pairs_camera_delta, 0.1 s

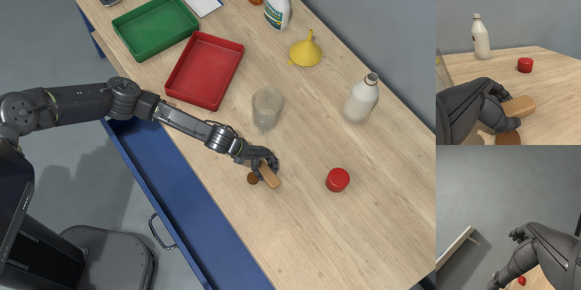R -61 303 760, 37 -88 28, 92 33 -19, 81, tips 13 -10 103, 18 89 104, 3 89 105, -11 90 102, -24 88 86. L 150 86 1315, 33 82 46, -85 48 -23, 31, tips 12 -16 105, 17 -60 105, 4 -59 105, -10 -56 103, -23 -70 92. Camera 2159, -3 -43 -90

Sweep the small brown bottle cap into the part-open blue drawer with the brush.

R: position x=+0 y=+0 z=+0 rotation rx=+0.0 ry=+0.0 rz=+0.0 | L: position x=-22 y=+14 z=-6 rotation rx=-0.2 ry=+0.1 rz=+0.2 grip=-15 thumb thumb_x=+1 thumb_y=-24 thumb_z=-7 index index_x=+0 index_y=+13 index_z=-4 middle middle_x=+0 middle_y=+6 middle_z=-2 ring ring_x=+0 ring_y=+4 ring_z=-1 little little_x=+0 little_y=+0 little_z=+0
